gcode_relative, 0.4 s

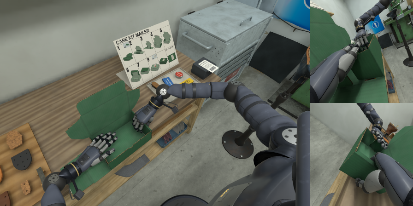R 535 -95 839, 0 21 -98, 2 98 21, 11, tips 16 34 123, 21 60 125, 4 61 124, -13 62 121, -28 63 109. L 540 112 833, -5 -60 -80, -20 79 -58, 29, tips 56 -104 74, 27 -143 97, 4 -153 102, -17 -145 98, -41 -123 82. Base. Camera 204 178 1578, 44 -46 -78, -69 -72 4

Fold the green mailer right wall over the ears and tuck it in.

T1 G91 G1 X1.4 Y-2.2 Z0.8 A-11.7 B0.5 C-0.2 S0.0
T1 M100 (thumb) 0.2 2.3 -0.5
T1 M100 (index) -0.3 -2.6 -0.5
T1 M100 (middle) 0.0 -2.7 -0.3
T2 G91 G1 X0.0 Y0.0 Z0.0 A0.0 B0.0 C0.0 S30.9
T2 M100 (thumb) -0.9 -0.4 0.5
T2 M100 (little) 0.4 0.0 2.4
